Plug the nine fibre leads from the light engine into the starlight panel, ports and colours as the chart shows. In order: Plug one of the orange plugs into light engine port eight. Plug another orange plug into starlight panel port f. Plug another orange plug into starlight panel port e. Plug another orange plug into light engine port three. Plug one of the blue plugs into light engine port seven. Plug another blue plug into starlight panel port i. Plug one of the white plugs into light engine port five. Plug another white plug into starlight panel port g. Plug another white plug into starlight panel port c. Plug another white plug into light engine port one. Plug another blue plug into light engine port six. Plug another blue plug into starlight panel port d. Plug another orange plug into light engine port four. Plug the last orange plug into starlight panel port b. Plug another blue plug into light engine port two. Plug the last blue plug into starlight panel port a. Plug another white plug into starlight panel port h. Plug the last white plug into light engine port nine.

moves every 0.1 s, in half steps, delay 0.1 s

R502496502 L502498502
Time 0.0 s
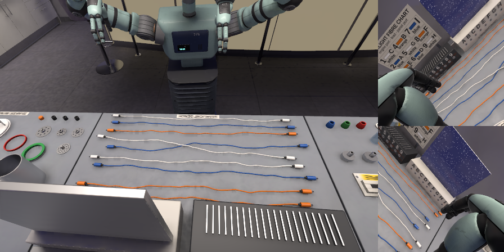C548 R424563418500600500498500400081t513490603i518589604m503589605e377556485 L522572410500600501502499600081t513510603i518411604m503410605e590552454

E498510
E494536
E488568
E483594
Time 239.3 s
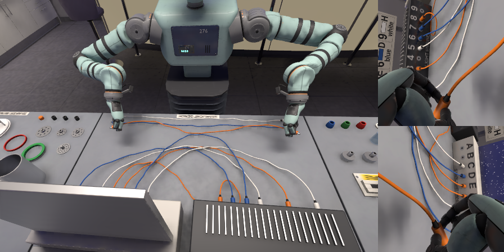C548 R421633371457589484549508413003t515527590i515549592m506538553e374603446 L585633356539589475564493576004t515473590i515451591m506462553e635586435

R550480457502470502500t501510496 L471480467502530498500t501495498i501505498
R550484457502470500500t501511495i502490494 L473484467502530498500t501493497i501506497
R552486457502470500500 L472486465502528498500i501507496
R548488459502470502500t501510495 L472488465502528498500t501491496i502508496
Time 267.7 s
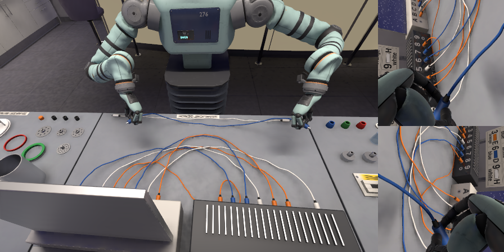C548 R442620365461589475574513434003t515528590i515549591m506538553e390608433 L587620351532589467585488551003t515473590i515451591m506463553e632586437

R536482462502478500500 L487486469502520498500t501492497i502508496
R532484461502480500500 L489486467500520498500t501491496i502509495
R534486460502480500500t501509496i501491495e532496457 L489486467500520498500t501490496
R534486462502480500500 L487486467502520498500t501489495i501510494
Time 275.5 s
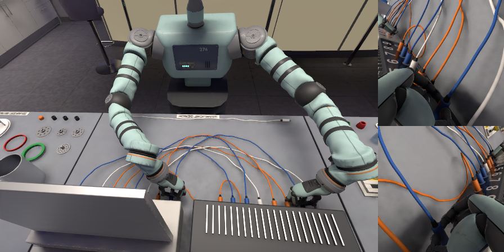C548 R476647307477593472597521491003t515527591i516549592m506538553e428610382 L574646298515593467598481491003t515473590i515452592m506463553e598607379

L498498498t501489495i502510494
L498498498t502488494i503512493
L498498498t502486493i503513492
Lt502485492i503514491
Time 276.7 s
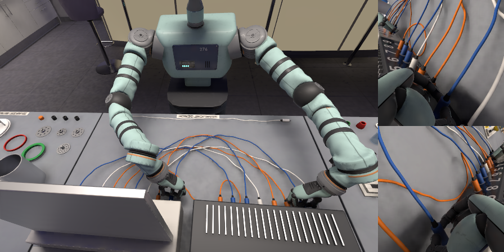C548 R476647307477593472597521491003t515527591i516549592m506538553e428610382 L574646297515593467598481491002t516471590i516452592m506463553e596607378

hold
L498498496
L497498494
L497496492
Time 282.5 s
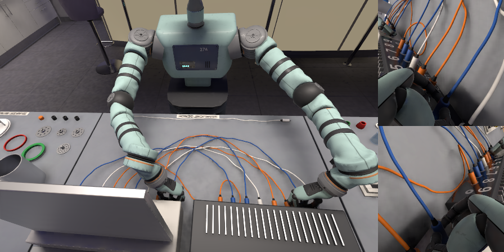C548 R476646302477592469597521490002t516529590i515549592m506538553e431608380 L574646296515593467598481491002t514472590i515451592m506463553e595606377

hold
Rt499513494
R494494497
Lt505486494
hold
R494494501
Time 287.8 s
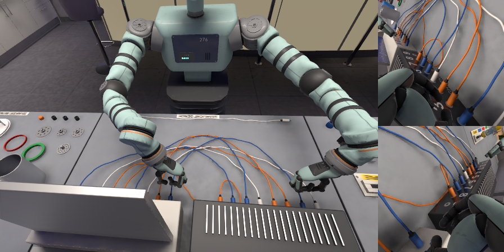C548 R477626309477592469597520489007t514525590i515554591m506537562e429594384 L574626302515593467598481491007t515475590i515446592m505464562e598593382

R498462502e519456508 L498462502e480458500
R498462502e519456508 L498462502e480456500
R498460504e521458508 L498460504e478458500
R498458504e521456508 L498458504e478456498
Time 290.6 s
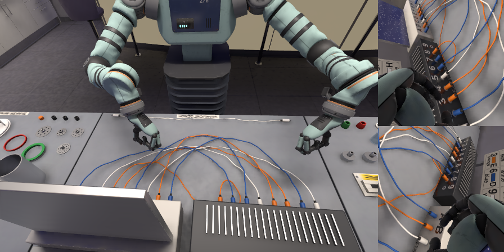C548 R456613337466591475583516446011t514523591i515556591m506537562e404591413 L580613327528591471592484537011t514477590i515444591m505463563e615587413

R445528574496532498500 L515528567496468502500
R445530576496534498500 L517530567496468502500
R446530578496534500500e466530578 L517530567496468502500
R446530580496534500500 L517530567496466500500
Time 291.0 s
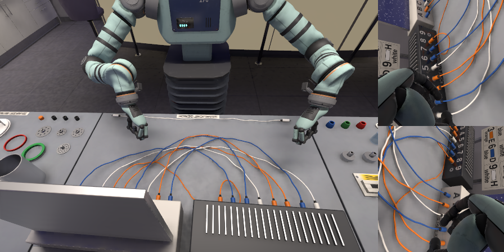C548 R444620353462590480567513427011t514523591i515556591m506537562e394597430 L584620341533591475580487559011t514477590i515444591m505463563e620593430

R444530580496534498500 L517532567496466500500e505530572
R441532576496534498500 L517532567494468503500
R441532574496534500500 L517530565496468500500
R443532574496532500500 L514532563496468500500
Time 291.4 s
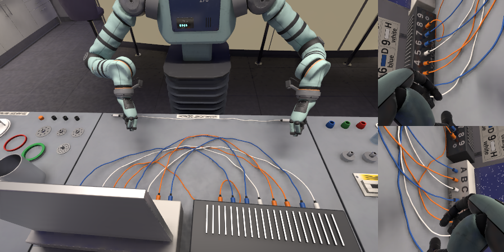C548 R431627370459590487546509412011t514523591i515556591m506537562e388601450 L588627356538591480562491578011t514477590i515444591m505463563e621599446

R445534572496530500500 L514534561496470500500
R449534569496530500500 L516532559496470500500
R452530567496528500500 L514530557496472500500
R452528563496526500500 L514528555496474500500
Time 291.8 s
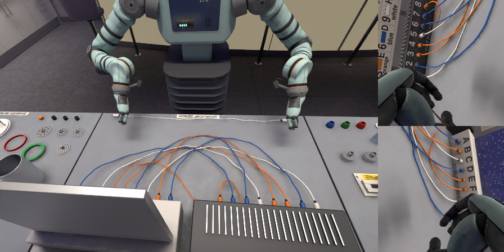C548 R420635386457590494525505403011t514523591i515556591m506537562e385601470 L591635370541590487542495591011t514477590i515444591m505463563e616605462

R454528559496526498500 L513526551498474500500
R457526555498524500500 L513526549498476500500
R459526552498522500500 L513524547496478500500
R463524550496520500500 L512524543498480500500
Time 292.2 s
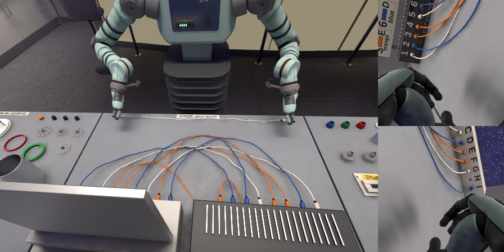C548 R409642399458591499507502400011t514523591i515556591m506537562e385597486 L594642381542591492524497597011t514477590i515444591m505463563e610608476

R468522545498518500500 L512524539498482500500
R470520541498516500500 L510520535498484500500
R475516535498514500500 L509516529498486500500
R486508520 L506508516
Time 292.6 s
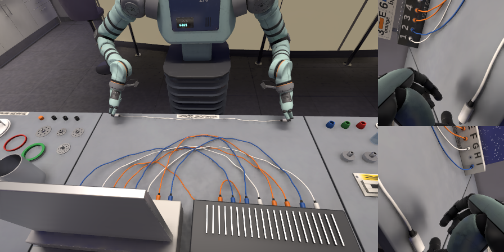C548 R402647409458591503493500400011t514523591i515556591m506537562e387594496 L596647390542591496511500599011t514477590i515444591m505463563e605609485

hold
hold
hold
R502498498500502500500
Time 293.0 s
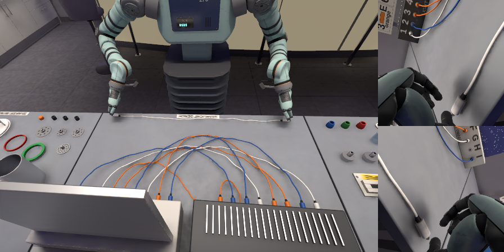C548 R401648411458591504491500400011t514523591i515556591m506537562e387594497 L597648391542591496509500600011t514477590i515444591m505463563e604609485

L500498498
R500498500 L502500496
hold
hold
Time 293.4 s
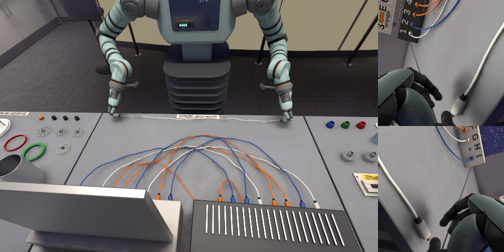C548 R401648411458591504490500400011t514523591i515556591m506537562e388595497 L597648391542591497509500600011t514477590i515444591m505463563e604609485

hold
R502504496 L500504498
R503510494 L500510496
R505514491500502502500 L498514496500502500500
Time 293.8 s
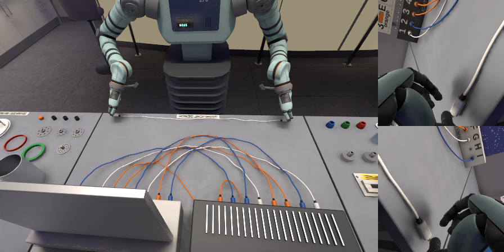C548 R401649410458591504490500400011t514523591i515556591m506537562e388596497 L597649390542591496509500600011t514477590i515444591m505463563e604609485

R505516491 L498516496
R504518496 L500516496
R502516500 L500516498
R500516502 L500516500
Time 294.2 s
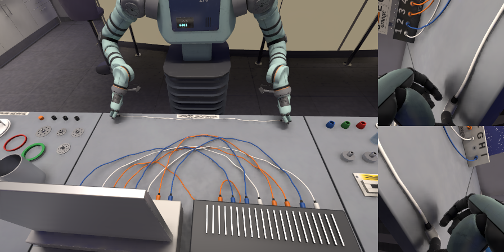C548 R402653409458590504489500401011t514523591i515556591m506537562e390599496 L597653390542591496509500600011t514477590i515444591m505463563e603610484

R498512500 L500512500
R498506500 L500506500
hold
hold
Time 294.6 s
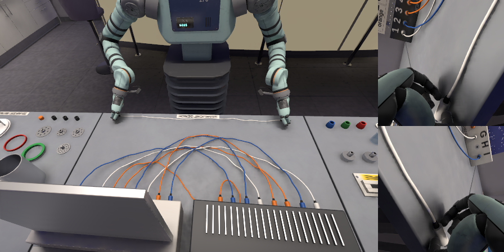C548 R402655410458590504489500401011t514523591i515556591m506537562e391599496 L596655390542591496509500600011t514477590i515444591m505463563e603610484

hold
hold
R502498498
R502498496t501500499e495500494
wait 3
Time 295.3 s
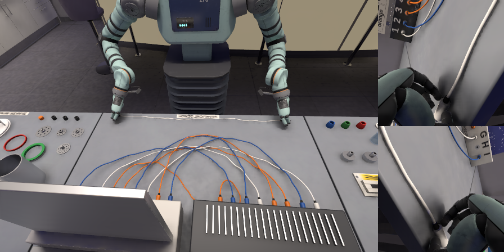C548 R402655409458590504490500401011t515523590i515556591m506537562e390599495 L596655390542591496510500600011t514477590i515444591m505463563e603610485

hold
R500500500
R498500502t500500501 L500500500
R498502502 L500502502
R498500500
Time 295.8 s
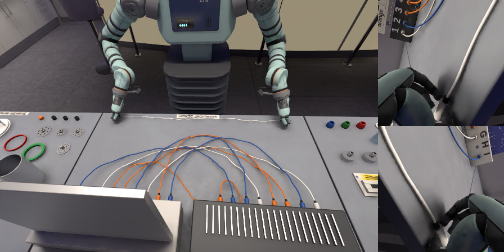C548 R402656409458590504490500401011t515523590i515556591m506537562e390599495 L597656390542591496510500600011t514477590i515444591m505463563e603610485

L500500500
hold
Rt499499501i499500501
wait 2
Rt500505500i500495500 Lt500496501i500504501
hold
Ri501495500
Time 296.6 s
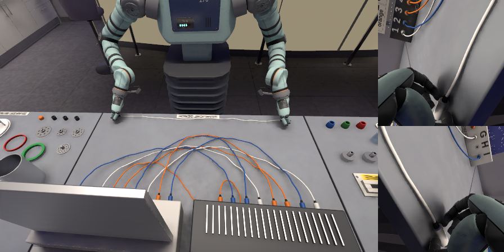C548 R402655409458590504490500401008t514525591i515554591m506537562e390599495 L597656390542591496510500600009t514476590i515445591m505463563e603610485

Ri501495500 Lt501497500i501505500
R500498500t500497500i500499501 Li501505500
Rt501501499i501497499 L502500500i501505500
Rt501506496i501494496m500500497 Lt500501499i500501499
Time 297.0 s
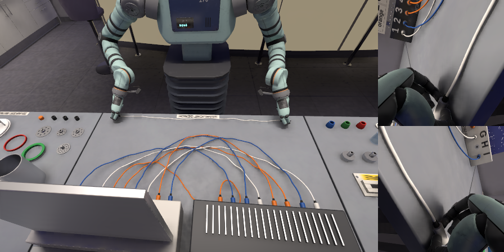C548 R402655409458591504490500401005t514526591i515551592m506537562e390599495 L596655390542591496510500600004t515473591i515449592m505464563e603610485

Rt501510495i501492495 Lt500497497i500504497m500500498
Rt501507497i501494497 L500500500t500493496i501508496m501500497
Rt501504499i501495499m500500497 Li501507497
Rt501503499i501496499 Lt501495499i501505499m500500497
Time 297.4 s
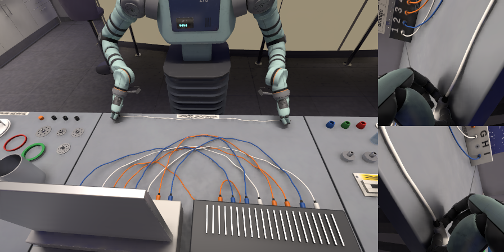C548 R401656409458590504489500401003t515528589i515549590m506537559e390599495 L597656390542591496509500600003t514473589i515451591m505464560e603610485

Rm500500497 Lt501497499i501503499m500500497
R500492498t500503499m500500497 L500492498500502500500
R500480498500496500500 L500480498500504500500m500500497
R502470498500494500500 L500470496502506500500t500495499i500505499
